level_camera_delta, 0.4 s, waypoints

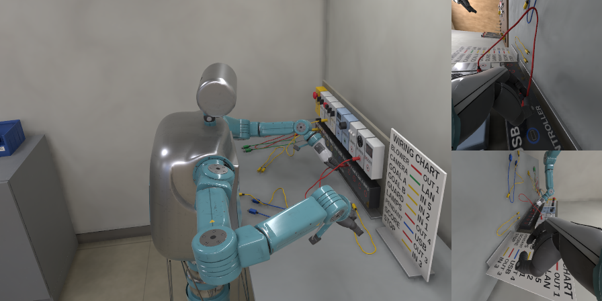R 294 693 897, 66 74 6, -9 0 100, 12, tips 18 28 106, 17 66 107, 7 43 74. L 394 855 1505, 66 75 5, -8 0 100, 0, tips 18 -38 105, 19 -53 107, 7 -44 70. Base. Camera 921, -4 44 90, 100 9 0

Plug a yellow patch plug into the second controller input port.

R501500500500500500499t500500500i500500500m499501500 L514497502500499499500t502485492i503513491m500500496 B500500500
